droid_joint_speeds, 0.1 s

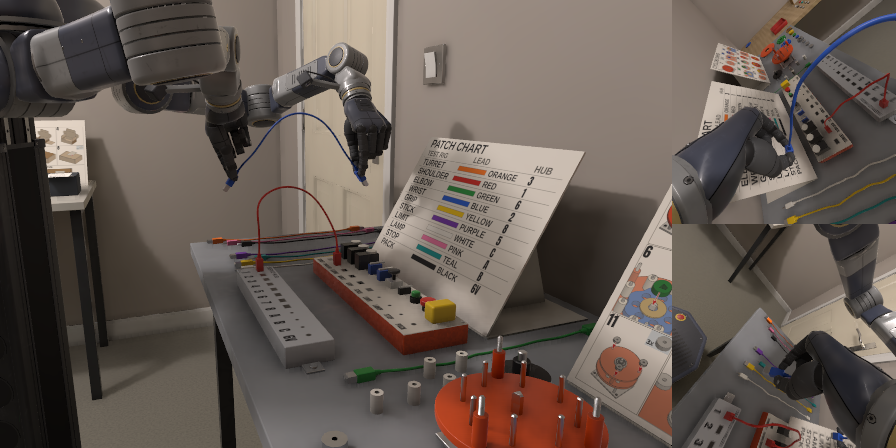R joints 32 96 -81 122 102 -55 -25, 297 34 200, 22 8 -97, -35 94 0, 1, tips 15 36 124, 16 60 125, 7 45 63, -10 43 56, -22 42 51. L joints 37 84 -72 80 99 -74 -29, 535 90 200, -2 -1 -100, -34 94 0, 2, tips 15 -35 124, 16 -58 125, 7 -45 63, -10 -43 56, -22 -42 51. Torso joints 516. Base. Camera 479 -902 316, 1 97 -22, 100 -1 0

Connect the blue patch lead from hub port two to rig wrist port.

[0.64, -0.18, -0.15, 0.47, -0.54, 0.29, -0.30, 0.99, -0.010, -0.050, 0.020, -0.010, 0.040, 0.020, 0.000, 0.000, 0.000, 0.000, 0.000, 0.000, 0.000, 0.000, 0.000, -0.76, -0.09, 0.07, -0.83, 0.26, -0.22, 0.05, 1.00, 0.000, 0.000, 0.000, 0.000, 0.000, 0.000, 0.000, 0.000, 0.000, 0.000, 0.000, 0.000, 0.000, 0.000, 0.000, 0.016, 0.000, 0.000, 0.00]
